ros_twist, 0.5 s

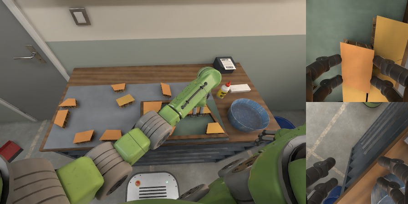R 229 -528 109, 0 0 -100, 75 66 0, 64, tips 18 -40 147, 18 40 147, -18 40 147, -18 -40 146. L 463 -246 70, 0 0 -100, 100 7 0, 45, tips 18 30 146, 18 -31 146, -18 -30 147, -18 29 146. Base. Head -3 56. Camera 103 -6 700, 56 -2 -83, -5 -100 0

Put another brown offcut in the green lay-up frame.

right_twist: {linear: {x: 0.000, y: 0.000, z: 0.000}, angular: {x: 0.00, y: 0.00, z: 0.00}}
right_gripper: {position: 0.064}
right_thumb: {thumb_x: 0.000, thumb_y: 0.000, thumb_z: 0.000}
right_index: {index_x: 0.000, index_y: 0.000, index_z: 0.000}
right_middle: {middle_x: 0.000, middle_y: 0.000, middle_z: 0.000}
right_ring: {ring_x: 0.000, ring_y: 0.000, ring_z: 0.000}
left_twist: {linear: {x: 0.000, y: 0.000, z: 0.000}, angular: {x: 0.00, y: 0.00, z: 0.00}}
left_gripper: {position: 0.056}
left_thumb: {thumb_x: 0.000, thumb_y: 0.011, thumb_z: 0.001}
left_index: {index_x: 0.000, index_y: -0.016, index_z: 0.001}
left_middle: {middle_x: 0.000, middle_y: -0.017, middle_z: 0.001}
left_ring: {ring_x: 0.000, ring_y: 0.021, ring_z: 0.001}
cmd_vel: {linear: {x: 0.000, y: 0.000}, angular: {z: 0.000}}
head: {pan: 0.00, tilt: 0.00}
